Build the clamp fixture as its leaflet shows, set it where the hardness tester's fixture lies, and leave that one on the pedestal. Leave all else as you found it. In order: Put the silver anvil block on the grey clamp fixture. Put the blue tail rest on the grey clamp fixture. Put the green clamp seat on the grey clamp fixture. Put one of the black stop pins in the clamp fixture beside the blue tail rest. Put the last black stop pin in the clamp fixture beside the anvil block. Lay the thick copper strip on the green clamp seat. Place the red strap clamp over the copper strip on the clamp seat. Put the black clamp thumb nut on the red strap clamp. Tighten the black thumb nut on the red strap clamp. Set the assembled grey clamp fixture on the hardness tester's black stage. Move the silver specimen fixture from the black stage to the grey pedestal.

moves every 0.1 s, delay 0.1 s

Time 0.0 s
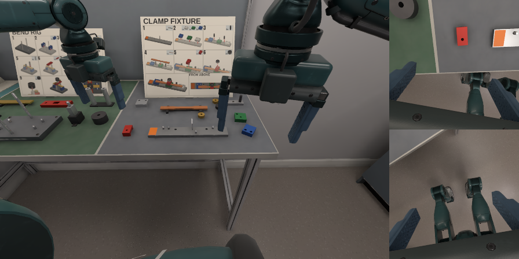C540 R527550304499600500597501476110e596518282 L434564351499600500597501476110e392507289 E515540

hold
R500498500 L500498500
R500494500e500494500 L500494500e500494500
R500488500e500488500 L500488500e500488500
R500483500e500482500 L500483500e500482500
R500478500e500479500 L500479500e500479500
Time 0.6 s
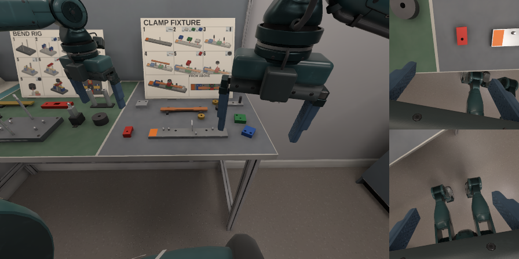C540 R527550304499600500597501476110e596517282 L434564351499600500597501476110e392506289 E515540

R500473500e499476500 L500473500e500476500
R500472500e499475500 L500472500e501476499
R500477500e500477500 L500476500e500478500
R500479500e500478500 L500479500e500478500
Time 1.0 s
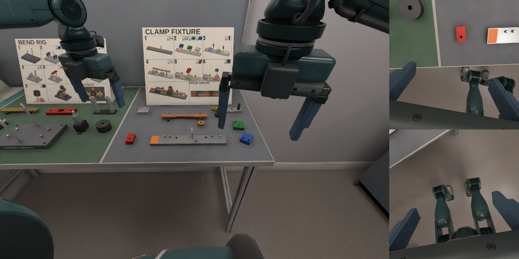C540 R527548304499600500597501476110e595517282 L434562351499600500597501476110e392506289 E515540

R500478500e500478500 L500478500e500477500
R500477500e500477500 L500477500e500477500
R500478500e500478500 L500478500e500478500
R500479500e500478500 L500479500e500478500
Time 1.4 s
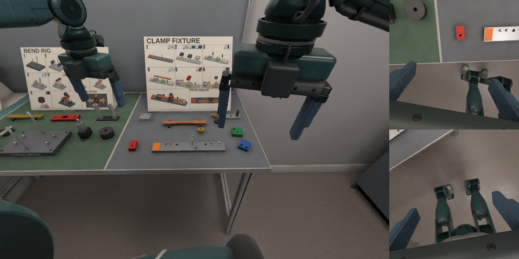C540 R527549304499600500597501476110e595516282 L434563351499600500597501476110e392505289 E515540

R500480500e500479500 L500480500e500479500
R500479500e500479500 L500479500e500479500
R500479500e500479500 L500479500e500479500
R500478500e500479500 L500478500e500479500
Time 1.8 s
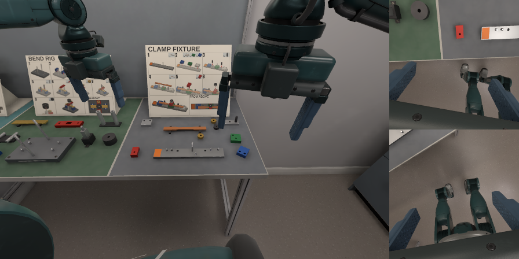C540 R527548304499600500597501476110e595516282 L434563351499600500597501476110e392505289 E515540

R500480500e500480500 L500480500e500480500
R500480500e500480500 L500480500e500480500
R500481500e500480500 L500481500e500480500
R500481500e500480500 L500481500e500479500
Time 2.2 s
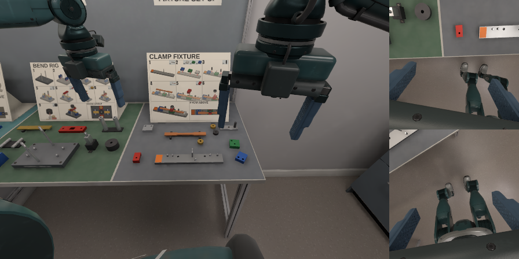C540 R527548304499600500597501476110e595516282 L434563351499600500597501476110e392505289 E515540

R500483500e501481500 L500483500e499480500
R500488500e501485501 L500488500e499484501
R500494500 L500494500
hold
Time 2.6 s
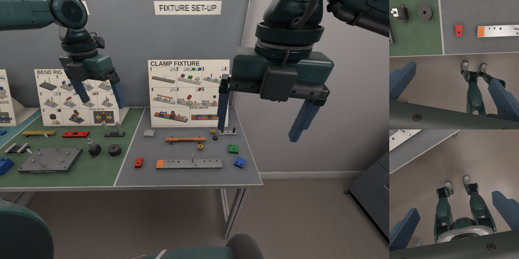C540 R527550304499600500597501476110e596518283 L434564351499600500597501476110e392507290 E515540

hold
hold
hold
R500499500 L500499500
B505501504
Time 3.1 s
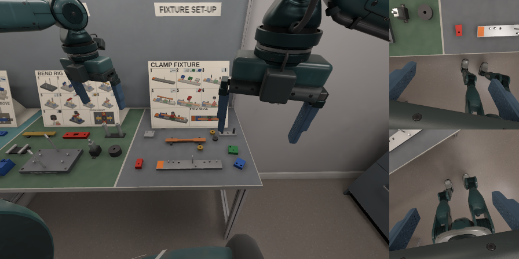C540 R527550304499600500597501476110e596518282 L434564351499600500597501476110e392507289 E515540

B516503513
B531506526
B545509537
B555512545
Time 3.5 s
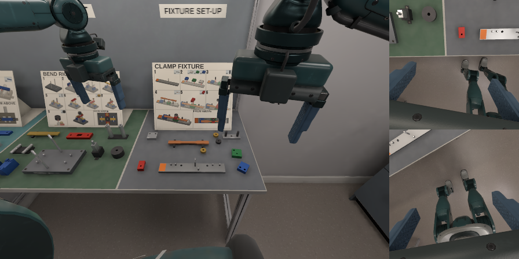C540 R527550304499600501597501476110e596518283 L434564352499600501597501476110e392507290 E515540

B560513549
B560514549
B556513546
B547511540
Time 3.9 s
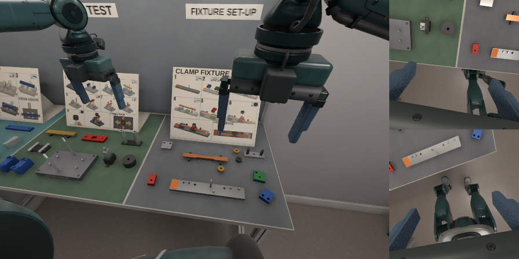C540 R527550304499600500597501476110e595518286 L434564351499600500597501476110e391507290 E515540

B537508532
B523504519
hold
hold
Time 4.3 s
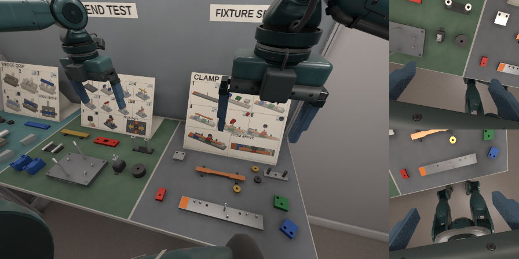C540 R527550304499600500597501476110e596518282 L434565351500600500597500476110e392507289 E515540

hold
hold
hold
hold
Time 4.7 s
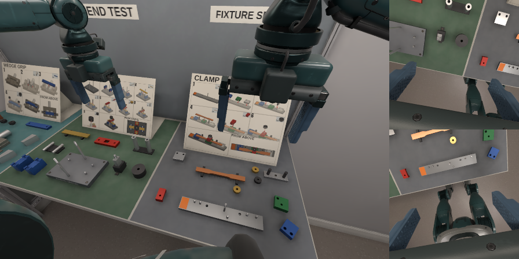C540 R527550304499600500597501476110e596518282 L434564351499600500597501476110e392507289 E515540

hold
hold
E488500
E463500
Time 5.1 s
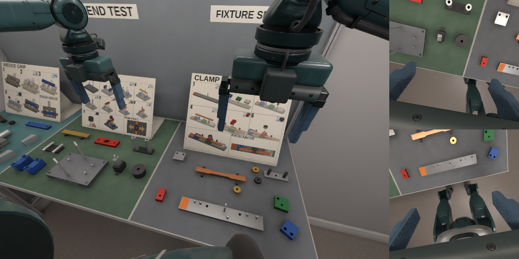C540 R526550304499600500597501476110e596518283 L434564351499600500597501476110e392507289 E515540

E436500
E422500
E430500
hold
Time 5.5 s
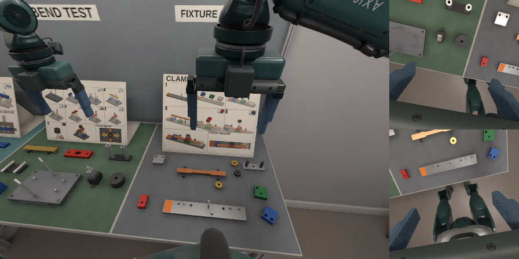C540 R507550308499600500600501500110e580518304 L406564331499600500600501500110e380507261 E500540

hold
hold
hold
hold
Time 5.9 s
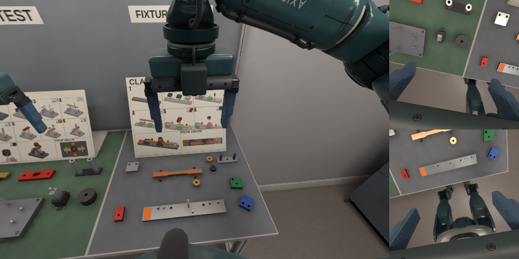C540 R498550308499600500599501511110e571518312 L395564320499600500599501511110e377507247 E494540

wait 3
L497500499500499500500
L492501496500498500500
L486502493500496501500
L481503489500493501500e495503486
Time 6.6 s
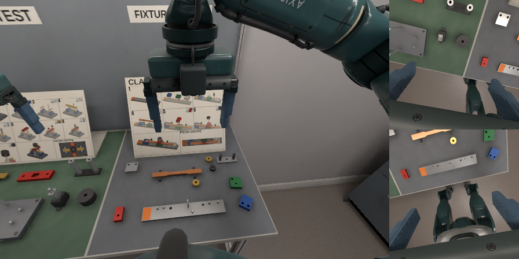C540 R498550308499600500599501511110e571518312 L393565319499600500599501513110e376508245 E494540

L477505486501491501500e493505482
L473508482500490501500e491509478
L471512479500490501500e490513477
L470516477499489500500e490516475
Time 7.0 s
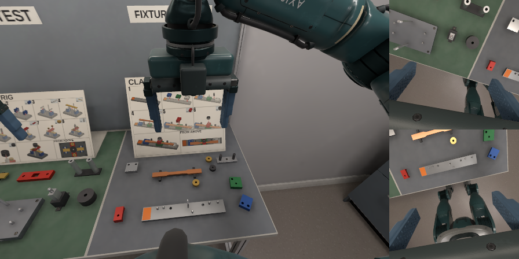C540 R498550308499600500599501511110e571518312 L383567312498600500597502526110e373512237 E494540

L473520476499488499500e490520475
L477525475499488498500e490525476
L483530476498489497500e491528478
L490535478498491496500e492533482
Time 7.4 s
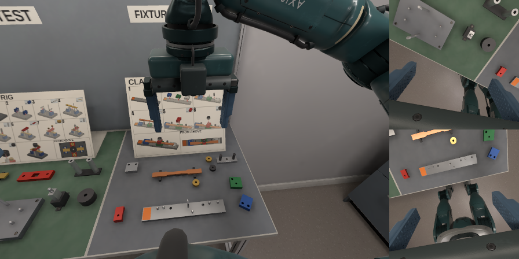C540 R498550308499600500599501511110e571518312 L372577302500600499591500542110e368522226 E494540

L498538483498493496500e493538486
L507540488497494495500e495539492
L517541494497496495500e496540500
L525541499497499495500e498544505
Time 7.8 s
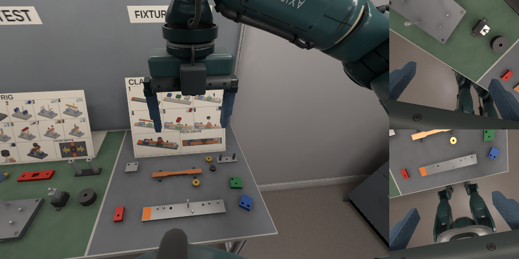C540 R498550308499600500599501511110e571518312 L373592296508600496586495551110e366538223 E494540

L532538505498502495500e501542512
L539533513499505496500e503538519
L545530516499507497500e505536524
L547523518500509499500e507531528
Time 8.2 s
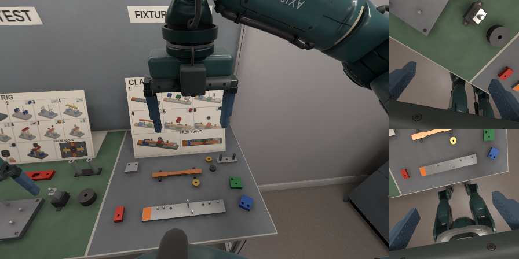C540 R498550308499600500599501511110e571518312 L385607298513599493587492548110e367552227 E494540

L548518519501510500500e509525531
L546512520502510501500e510519532
L545508520503511502500e511514534
L542504518503511503500e511510532
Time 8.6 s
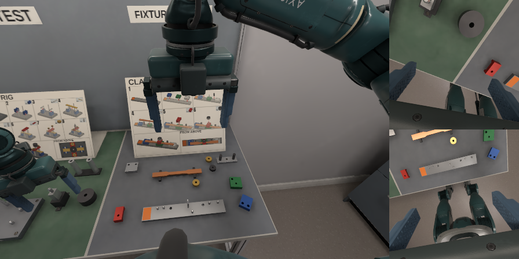C540 R498550308499600500599501511110e571518312 L405615306513599492593491536110e370563240 E494540

L538501516504510504500e511506531
L533499513504509504500e511502528
L528498511503508504500e510500525
L522497510503507504500e509498521
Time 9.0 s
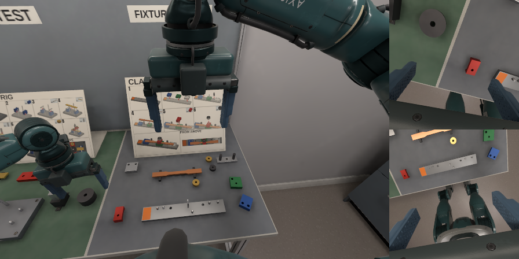C540 R498550308499600500599501511110e571518312 L421615313506600496598495521110e375566253 E494540

L518497508503506503500e507498516
L513497505502505502500e505498512
L508499503501503502500e503500507
L504499501501501501500e502501503
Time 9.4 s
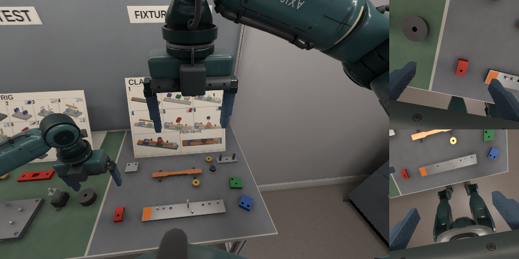C540 R498550308499600500599501511110e571518312 L429614317501600499599499512110e378565261 E494540

Le500499500
hold
hold
R501501500500500500460 L500501502500500500464
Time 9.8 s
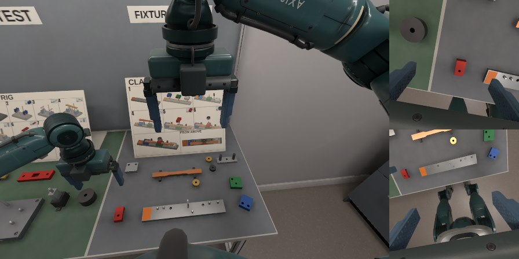C540 R498550308499600500599501511110e571518312 L430614317500600500599500511110e379565262 E494540

R505506502500500500460e508499498 L500504508
R511513505500500500460e516496495 L502509518
R522526509500500500460e528496491 L504516533
R531537513e536509492 L506523547
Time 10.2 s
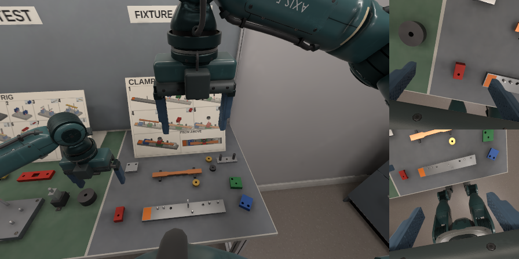C540 R501554310499600500599501511086e577517310 L430617322500600500599500511107e382567267 E494540

R537544515e538522493 L507527556500499500500
R540547516e539528491 L507529559
R540547516 L507529557
R540547516 L507527552
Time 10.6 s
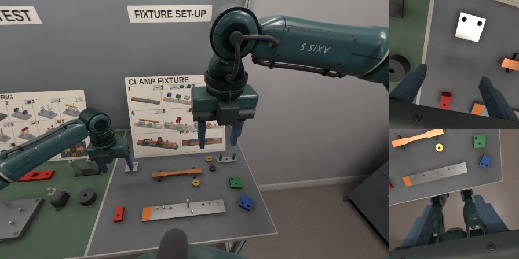C540 R514570315499600500599501512060e590524308 L432626341500600499599500512075e393570278 E494540

R541548516500500499500 L505524537
R540548516 L502519520
R539547515 L500511507
R540547515500501499500 L499504502
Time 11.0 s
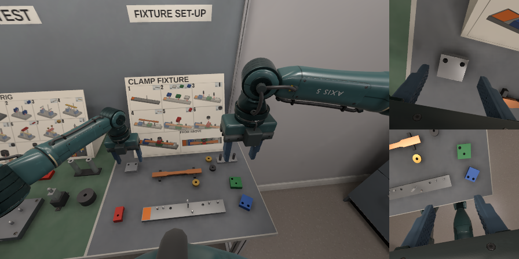C540 R531590322499600500599501512060e604536301 L434636357500600499599500512074e407572288 E494540

R539545515 L500500500501500499500
R535541514
R526531511
R516519507
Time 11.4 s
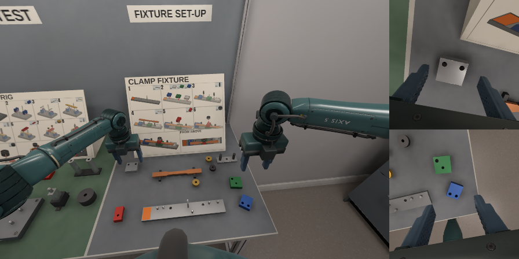C540 R549610329500600500599500511060e614545292 L434637357501600500599500512074e407573288 E494540

R508509503
hold
hold
hold
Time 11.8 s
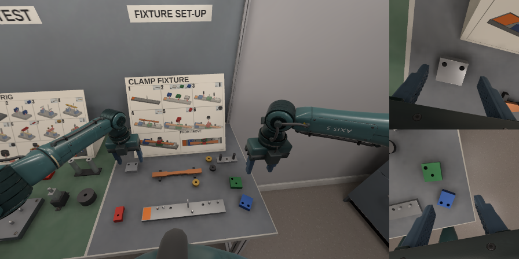C540 R552614330500600500599500511060e615546291 L434637357501600500599499512074e407573288 E494540

hold
L499509498500501501490
L498517496
L499522495
L499519498
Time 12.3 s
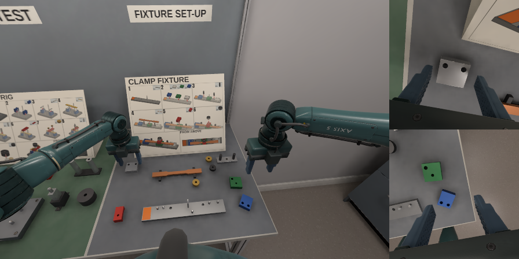C540 R552614330500600500599500511060e615546291 L434641356500600500599500511064e408575287 E494540

L500512499
L500504500
L500501500
L500500500500500500460
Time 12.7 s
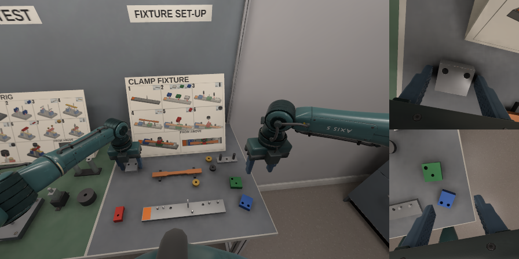C540 R551614330500600500599500511060e615546291 L434646356500600500599500511064e409576287 E494540

L500500500500500500460
L500500500500500500460
L500500500500500500460
L500500500500500500460
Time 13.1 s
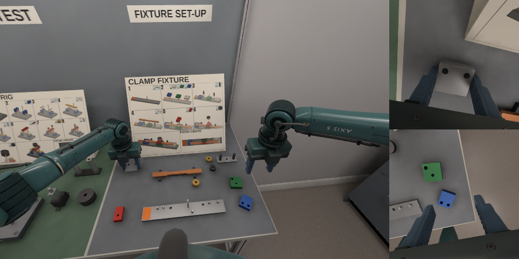C540 R551614330500600500599500511060e615546291 L434646356500600500599500511048e409576287 E494540

L500500500500500500490
L500500500500500500490
L500500500500500500490
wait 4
L500492500
L501483500
L506468498e490486501
L515459492
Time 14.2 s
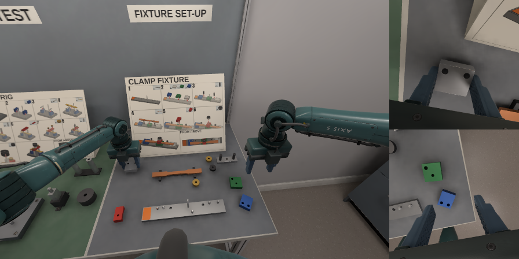C540 R552614330500600500599500511060e615546291 L434641356500600500599500511047e407574286 E494540

L532467484
L548485477
L556497473
L557498473
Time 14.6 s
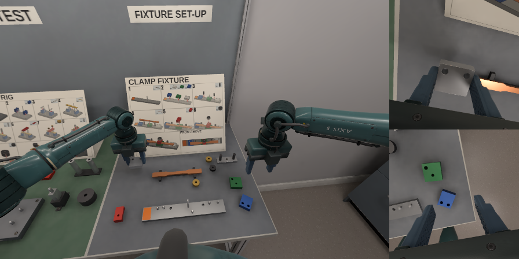C540 R552614330500600500599500511060e615546291 L449631349499600500599501511047e407574287 E494540

L558499473
L557499473e524507508
L557499473e527507509
L556499473499500500500e530507508
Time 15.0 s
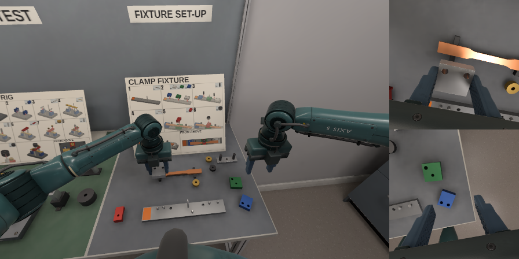C540 R551614330500600500599500511060e615546291 L473631338499600501599500511047e417578290 E494540

L556500473
L557499473
L556499473
L556500473
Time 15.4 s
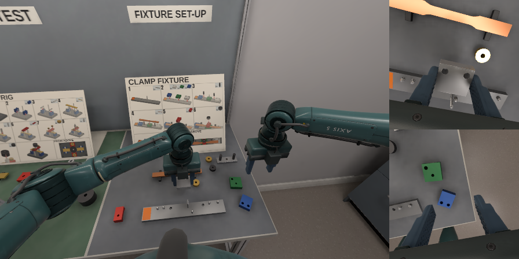C540 R551614330500600500599500511060e615546291 L497631327499600500599501511047e432581292 E494540

L552505475
L544511479
L527515487
L509516495
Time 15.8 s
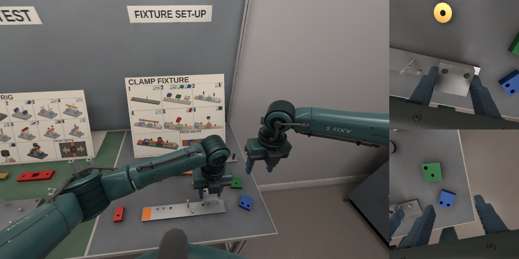C540 R551614330500600500599500511060e615546291 L517634317499600500599501511047e447584291 E494540

L500510500
L499503501
hold
L500499500500499500500
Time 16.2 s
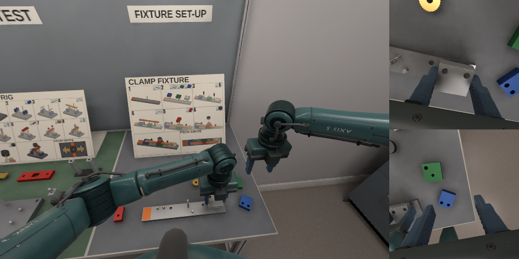C540 R551614330500600500599500511060e615546291 L518638317500600500599500511047e447585291 E494540

hold
hold
L499500499
L499501498e498499501
L499503497e498499501
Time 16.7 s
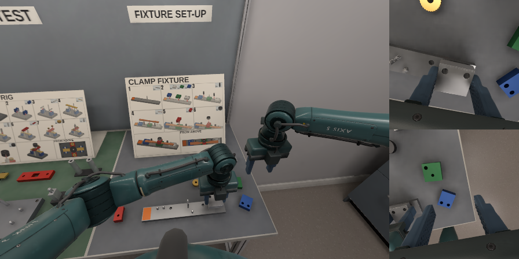C540 R551614330500600500599500511060e615546291 L517638317500600500599500512047e447585291 E494540

L500503496
L500503496
L500504497
L500505499
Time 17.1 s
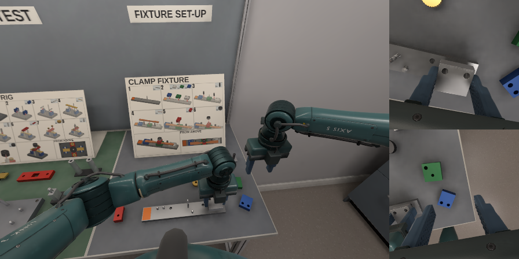C540 R551614330500600500599500511060e615546291 L517639315500600500599500512047e446586290 E494540

L500506500
L500505500
L499506500
L499505500
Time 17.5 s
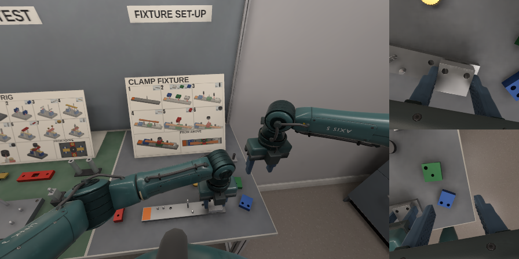C540 R551614330500600500599500511060e615546291 L517642315500600500599500512047e446587290 E494540

L499503500
hold
hold
L500499500500500500500
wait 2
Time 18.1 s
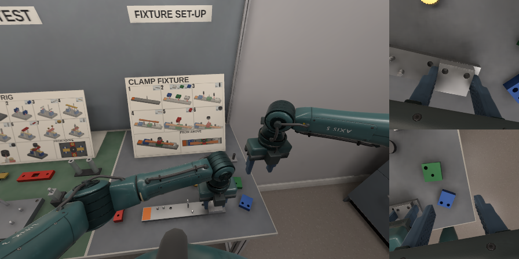C540 R551614330500600500599500511060e615546291 L517643315500600500599500512047e446587290 E494540

hold
L500500500500500500514
L500500500500500500512
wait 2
R500501500500501500505 L500498500
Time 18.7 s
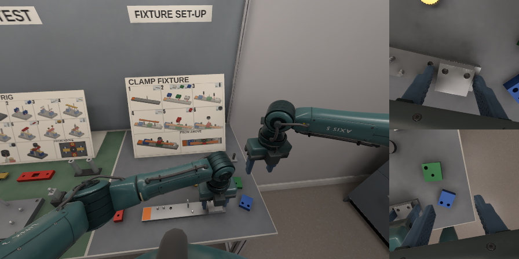C540 R551614330500600500599500511060e615546291 L517643315500600501599500512059e447587290 E494540

R498506497500506500500 L500492500
R496514493500512500500 L497483500
R492526487500522500500 L486470500
R490535484500531500500 L472463500
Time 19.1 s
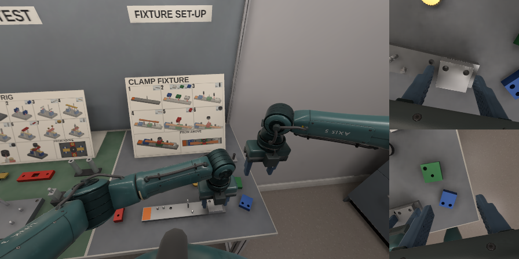C540 R551617329500600500600500503065e615547292 L517639315500600500599500512059e446586290 E494540

R489537483501535500500 L455469501
R491534485501532500500 L442479502
R494528489500520500500 L434484502e441491492
R497521495500507500500 L434485501
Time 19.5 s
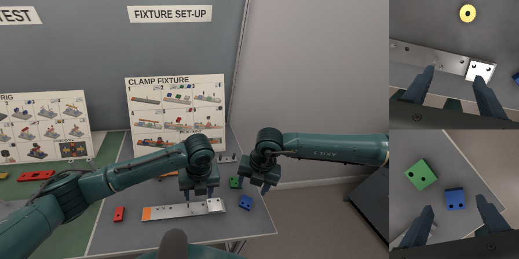C540 R546633321500600500589500455065e612556293 L497626316500600501599500512059e423582290 E494540

R499511498 L435485502
L435485502
L435485502499501501500
L435485501
